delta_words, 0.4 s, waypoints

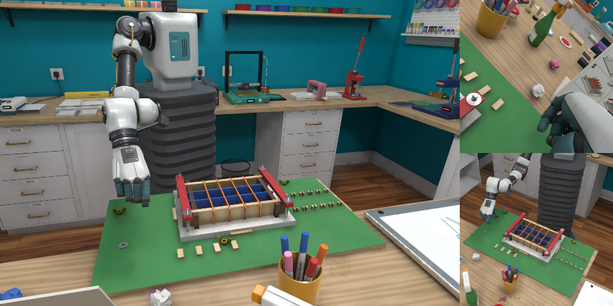R -205 393 611, 0 100 0, 44 0 -90, 16, tips 17 25 106, 17 69 107, 6 44 74, -10 40 66, -22 39 60. Base. Camera 522, 1 39 92, 100 -2 0

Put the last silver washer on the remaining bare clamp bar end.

R left 44 down 8 near 15 ccw 2i500500500m500500499l501500499 B500500500
